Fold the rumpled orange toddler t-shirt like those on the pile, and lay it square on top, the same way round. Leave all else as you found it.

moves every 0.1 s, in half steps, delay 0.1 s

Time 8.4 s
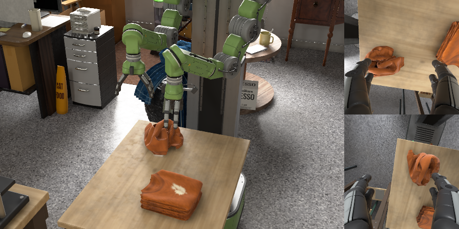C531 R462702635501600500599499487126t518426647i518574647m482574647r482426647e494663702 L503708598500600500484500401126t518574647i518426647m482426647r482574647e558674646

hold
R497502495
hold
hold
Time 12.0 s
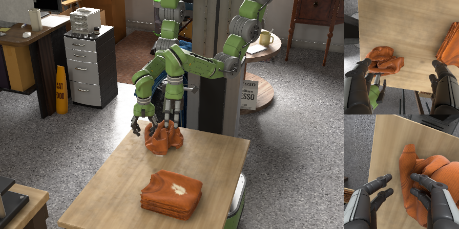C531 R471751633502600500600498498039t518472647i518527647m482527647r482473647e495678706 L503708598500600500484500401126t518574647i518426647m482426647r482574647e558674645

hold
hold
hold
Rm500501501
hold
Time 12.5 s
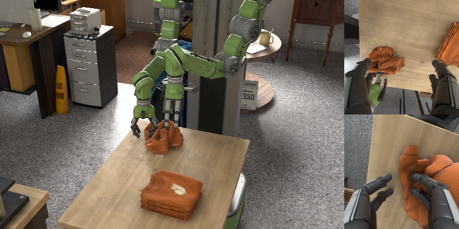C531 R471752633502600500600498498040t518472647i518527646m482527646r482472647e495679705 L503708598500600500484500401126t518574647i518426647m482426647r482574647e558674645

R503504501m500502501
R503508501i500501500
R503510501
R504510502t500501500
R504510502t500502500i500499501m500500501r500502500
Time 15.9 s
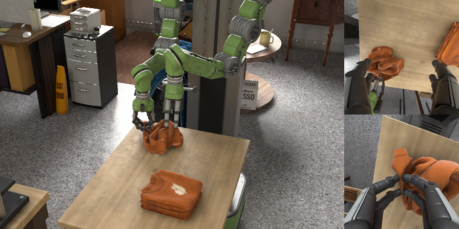C531 R470743632501600500600499499000t518492644i518507643m482509643r482494644e495677706 L503708598500600500484500401126t518574647i518426647m482426647r482574647e558674645

R493454504501492502500
R490454503500492500500
R489454502500492500500
R493452500500492500500
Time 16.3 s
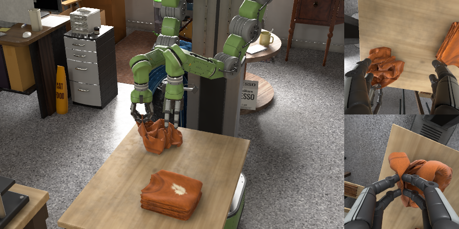C531 R468733633501600500600499505000t518492644i518507643m482509643r482494644e495675706 L503708598500600500484500401126t518574647i518426647m482426647r482574647e558674645

R494452501502492499500
R492452502502492499500
R492454502501492502500
R493456504501492502500
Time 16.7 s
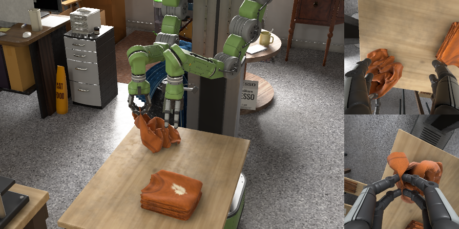C531 R466723633502600500599498511000t519492644i518507643m482509643r482494644e495672704 L503708598500600500484500401126t518574647i518426647m482426647r482574647e558674645

R495454503500492500500
R494452501500492500500
R496460500500494500500
R498470504502496499500
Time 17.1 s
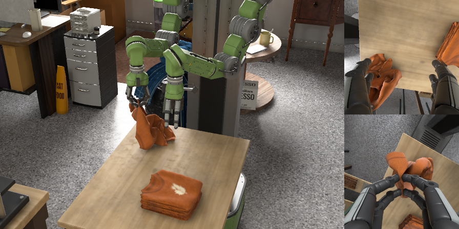C531 R464714633501600499599499516000t519492644i518507643m482509643r482494644e494668703 L503708598500600500484500401126t518574647i518426647m482426647r482574647e558674645

R500484504
hold
hold
hold
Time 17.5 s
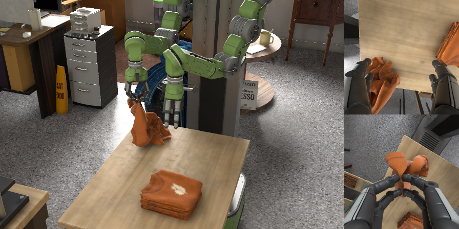C531 R464709634501600500598499518000t519492644i518507643m482509643r482494644e494666702 L503708598500600500484500401126t518574647i518426647m482426647r482574647e558674645

hold
hold
hold
hold
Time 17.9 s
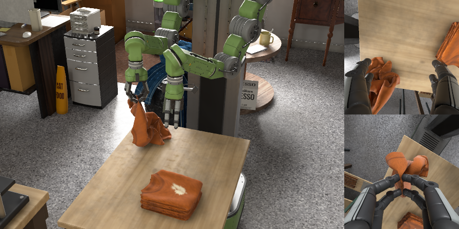C531 R464709634501600500598499518000t519492644i518507643m482509643r482494644e494666702 L503708598500600500484500401126t518574647i518426647m482426647r482574647e558674645

hold
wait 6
R501496502498498501500e498514497
R502490499497494502500e499510498
R502484499494488501500
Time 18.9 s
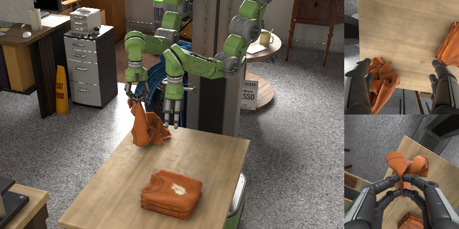C531 R464709634501600500598499519000t519492644i518507643m482509643r482494644e494667702 L503708598500600500484500401126t518574647i518426647m482426647r482574647e558674645

R503478498491482501500
R502472496489478502500
R503468493488476503500
R504470495488476503500
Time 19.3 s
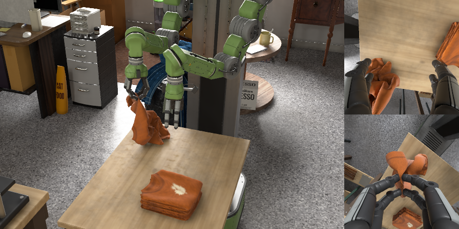C531 R464705633500600494595501530000t519492644i518507643m482509643r482494644e494667703 L503708598500600500484500401126t518574647i518426647m482426647r482574647e558674645

R504470495485476502500
R505472497485474502500
R505472497486474504500
R504470495488476503500e501506502
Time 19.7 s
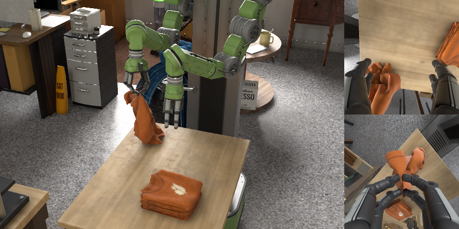C531 R464699631501599484588507546000t519492644i518507643m482509643r482494644e496667706 L503708598500600500484500401126t518574647i518426647m482426647r482574647e558674645

R503498501500500500500e499500498
hold
hold
hold
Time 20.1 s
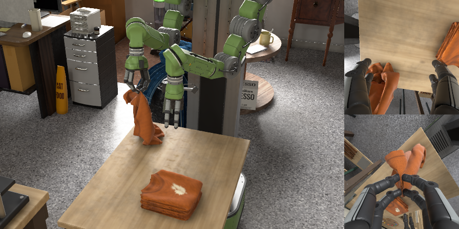C531 R464697631501598482586509551000t519492644i518507643m482509643r482494644e496666706 L503708598500600500484500401126t518574647i518426647m482426647r482574647e558674645

hold
R502498503
hold
hold
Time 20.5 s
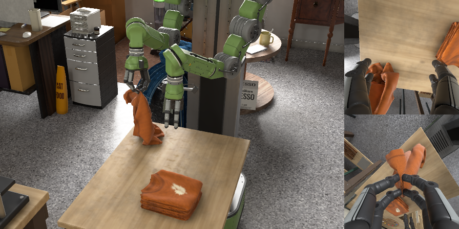C531 R464697631501598482586509550000t519492644i518507643m482509643r482494644e496666706 L503708598500600500484500401126t518574647i518426647m482426647r482574647e558674645

hold
hold
hold
hold
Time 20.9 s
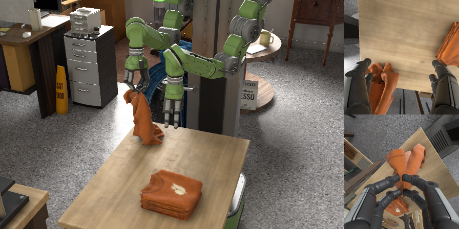C531 R464697631501598482586509550000t519492644i518507643m482509643r482494644e496666706 L503708598500600500484500401126t518574647i518426647m482426647r482574647e558674645

hold
hold
hold
hold
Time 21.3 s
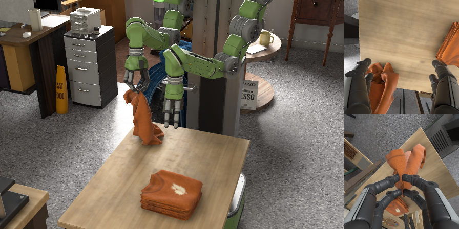C531 R464697631501598482586509550000t519492644i518507643m482509643r482494644e496666706 L503708598500600500484500401126t518574647i518426647m482426647r482574647e558674645

hold
hold
hold
hold
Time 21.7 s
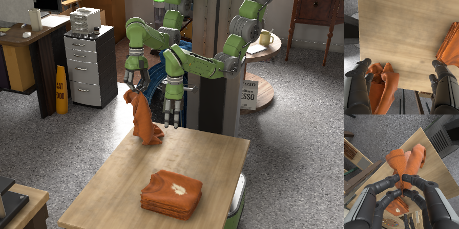C531 R464697631501598482586509550000t519492644i518507643m482509643r482494644e496666706 L503708598500600500484500401126t518574647i518426647m482426647r482574647e558674645

hold
hold
R504494495497496499500 L515500498
R506488487495492499500 L528504492500502500500
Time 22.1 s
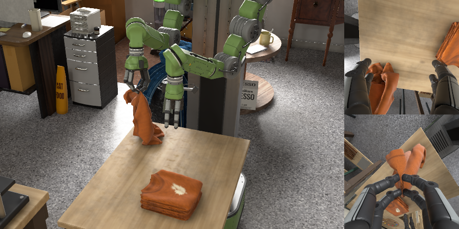C531 R464697631501598482586509551000t519492644i518507643m482509643r482494644e496666706 L503708598500600500484500401126t518574647i518426647m482426647r482574647e558674645

R509480480495488499500 L542508488500504500500
R510474475492484498500 L553508487500504500500
R511472468491484496500 L559508485500504500500
R510472466491484496500 L560508482500504500500
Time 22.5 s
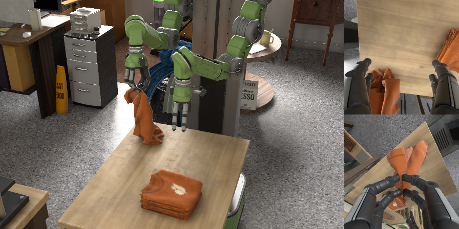C531 R466694627504597478582510557000t519492644i518507643m482509643r482494644e495666704 L511710596500600500482500402126t518574647i518426647m482426647r482574647e562676646

R510474466491482496500 L559510478500504500500
R510474466491482496500 L560512475499504498500
R510472466491482496500 L562510479499504498500
R510472466491484496500 L563508480500504500500
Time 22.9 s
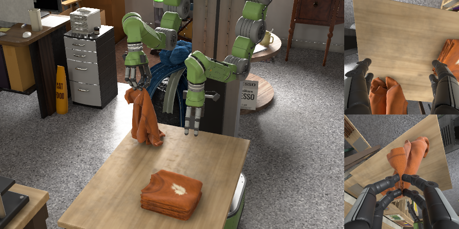C531 R468688618510595472573512567000t519492644i518507643m482509643r482494644e492664698 L524712591500600500479500402126t518574647i518426647m482426647r482574647e569678647

R511472468489484497500 L563508480500504500500
R512472469489482497500 L560510480499504498500t500497500i500503500m500503500r500497500
R523476472489480502500 L555508483499504498500t500496501i500506502m500506502r500494502
R534478472489478505500 L549506484499504498500t500489504i500517505m500517505r500483505
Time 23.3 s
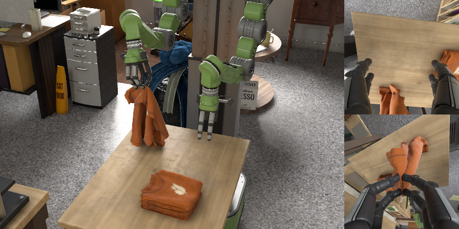C531 R470682611516593467565515575000t519492644i518507643m482509643r482494644e489663692 L537715586500600500476500403126t518572647i518428647m482428647r482572647e574679649

R542476470487478506500 L547506485500504500500t500497500i500503500m500503500r500497500
R546478467488478507500 L545506489500504500500t500496499i500502498m500502498r500498498
R547480469488476507500 L544504487t500495498i500503497m500503497r500497497
R543480471488476507500 L543502486499504498500t500498501i500505501m500505501r500495501
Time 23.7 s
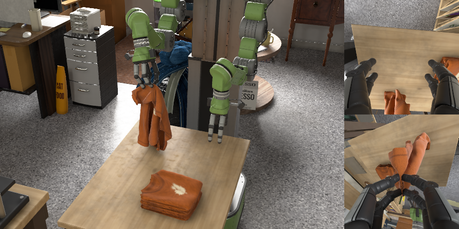C531 R479678604517591463551524583000t519492644i518507643m482509643r482494644e489663689 L547716583499600500473500404113t518565648i518436648m482436648r482564648e577680649

R542480472488476507500 L542504484t500502499i500499499m500499499r500501499
R543482471487476506500 L543504486500504500500t500497499i500502499m500502499r500498499
R543482471485476507500 L543504486500504500500t500490499i500508499m500508499r500492499
R546480472486476508500 L544504487499504498500t500488499i500510499m500510499r500490499
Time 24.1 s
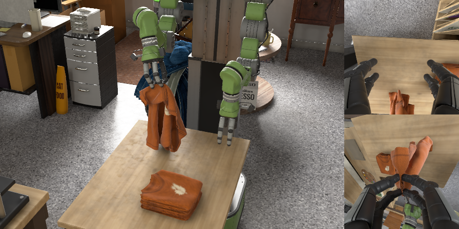C531 R488675597520589458534534588000t519491644i518507643m482509643r482494644e490663686 L556717580499600500470500405105t518561647i518440647m482440647r482560647e580680649

R546480472488478507500 L542506488499504498500t500490500i500511500m500511500r500489500
R544482476488478507500 L540508489t500494500i500511500m500511500r500489500
R535484481489482505500 L533506492500502500500t500495500i500505500m500505500r500495500
R524488485492486502500 L525502494t500495500i500505500m500505500r500495500
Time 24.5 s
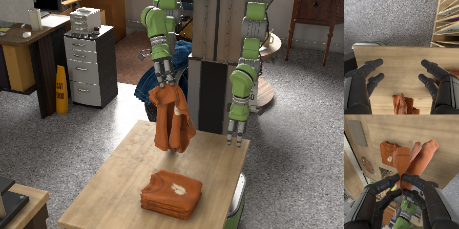C531 R498671591522586454517543589000t519491644i518507643m482509643r482494644e492663682 L564719577500600500468500405080t518549647i518453647m482453647r482547647e582680648

R512492493497492502500 L513498499498502501500t500501500i500505500m500505500r500495500
Lt500494500i500517498m500517498r500483498
L499498503499500498500t500501500i500501500m500501500r500499500
Lt500496500
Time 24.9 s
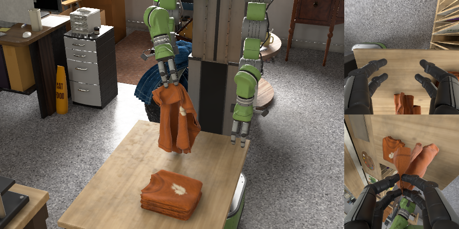C531 R500670589523586454513545589000t519491644i518507643m482509643r482494644e492662680 L567719576499600500467499406065t518545647i518464646m482464646r482536646e583680649

hold
hold
hold
R499498503
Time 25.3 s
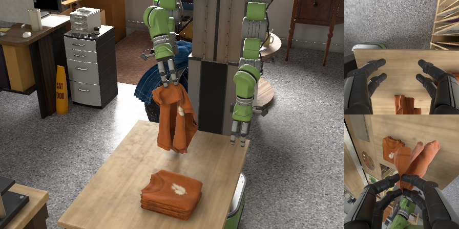C531 R500670589523585453513545588000t519491644i518507643m482509643r482494644e492662680 L566719576500600499467499406069t518543647i518458647m482458647r482542647e583680648

R498498504 L499498503
hold
hold
hold
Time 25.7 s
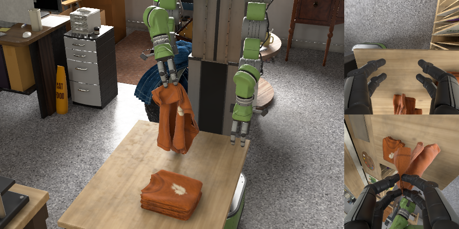C531 R500670590523585453513545588000t519491644i518507643m482509643r482494644e492662681 L566719576500600499467499406069t518543647i518458647m482458647r482542647e583680648

hold
hold
hold
hold
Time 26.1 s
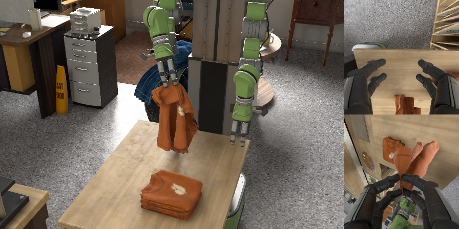C531 R500670590523585453513545588000t519491644i518507643m482509643r482494644e492662680 L566719576500600499467500406069t518543647i518458647m482458647r482542647e583680648

hold
hold
hold
hold
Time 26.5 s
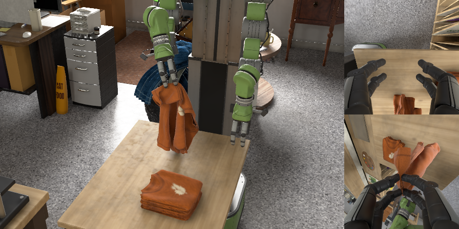C531 R500670590523585453513545588000t519491644i518507643m482509643r482494644e492662680 L566719576500600499467500406069t518543647i518458647m482458647r482542647e583680648

hold
hold
hold
hold
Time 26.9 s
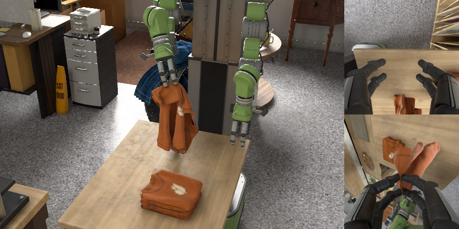C531 R500670590523585453513545588000t519491644i518507643m482509643r482494644e492662680 L566719576500600499467500406069t518543647i518458647m482458647r482542647e583680648

hold
hold
hold
hold
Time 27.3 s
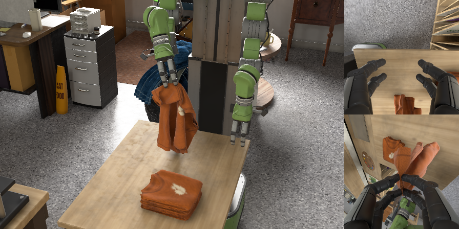C531 R500670590523585453513545588000t519491644i518507643m482509643r482494644e492662680 L566719576500600499467499406069t518543647i518458647m482458647r482542647e583680648

hold
hold
hold
hold
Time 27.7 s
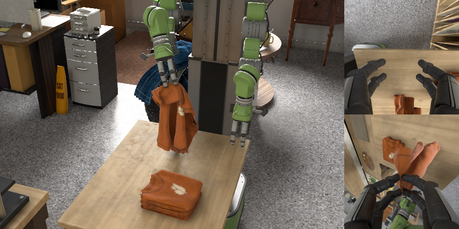C531 R500670590523585453513545588000t519491644i518507643m482509643r482494644e492662680 L566719576500600499467500406069t518543647i518458647m482458647r482542647e583680648

hold
hold
hold
hold
R495508508 L497500502
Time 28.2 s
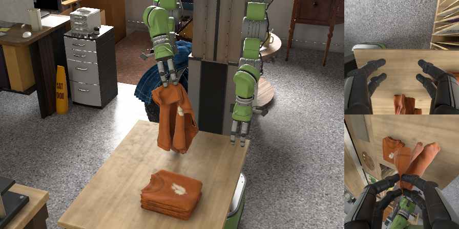C531 R500670590523585453513545588000t519491644i518507643m482509643r482494644e492662680 L566719576500600499467500406069t518543647i518458647m482458647r482542647e583680648

R488518514503502501500 L493500504
R479528520507506500500 L490500503
R475534525510506501500 L488500503
R473540526510506501500 L486500504
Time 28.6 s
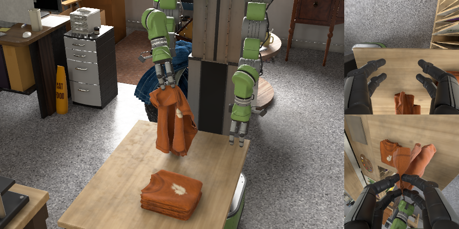C531 R496674592522587456515542590000t519491644i518507643m482509643r482494644e492663683 L565719576500600500467500406069t518543647i518458647m482458647r482542647e582680649

R473540526508506502500 L487500506
R471542525508508502500 L488500507
R471540525510508501500 L487500506
R470540528510506501500 L485500507
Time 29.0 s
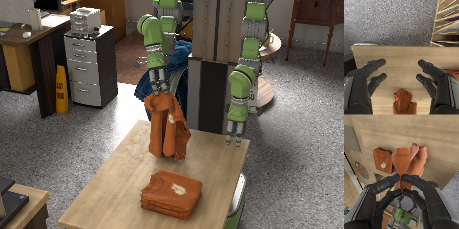C531 R490683597519590460519536591000t519491644i518507643m482509643r482494644e491666687 L562719577500600499467500406069t518543647i518458647m482458647r482542647e582680649

R468540529510506501500 L486500504
R467540527508506502500 L486500504
R467540527510506501500 L484500505
R469540526510508501500 L485500507
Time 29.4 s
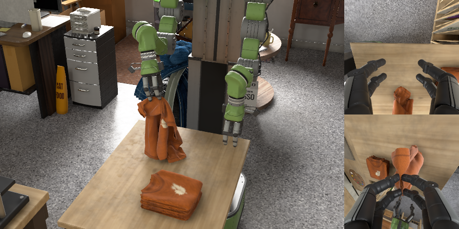C531 R484692603517592466523530593000t519491644i518507643m482509643r482494644e491667691 L559720578500600499467499406069t518543647i518458647m482458647r482542647e581680649

R472538524508508502500 L485500507
R475538525509506504500 L477500509
R473540526509506504500 L468500513i500501500m500501500r500499500
R473542526508508502500 L462500514t500496500i500506500m500506500r500494500
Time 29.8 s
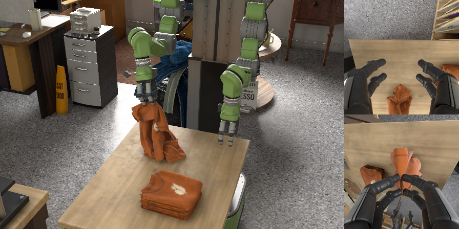C531 R477700608514595471527524593000t519491644i518507643m482509643r482494644e491669694 L554720579500600499467500406069t518543647i518458647m482458647r482542647e580680649

R472542527508508502500 L462500514t500498500i500502500m500502500r500498500
R471542525509506504500 L462498514t500496500i500505500m500505500r500495500
R471542525509506504500 L463498516t500499500i500499500m500499500r500501500
R471542522508508502500 L463500516i500499500m500499500r500501500
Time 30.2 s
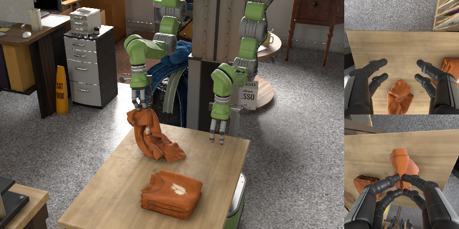C531 R471710613511597477532519593000t519492644i518507643m482509644r482494644e492670696 L546720582500600499467500406062t518539647i518462647m482462647r482538647e578680649

R471542522508508502500 L464502515i500499500m500499500r500501500
R471542522509508504500 L464502515
R470542523509508504500 L465502516t500499500i500501500m500501500r500499500
R471540522508506502500 L465502516
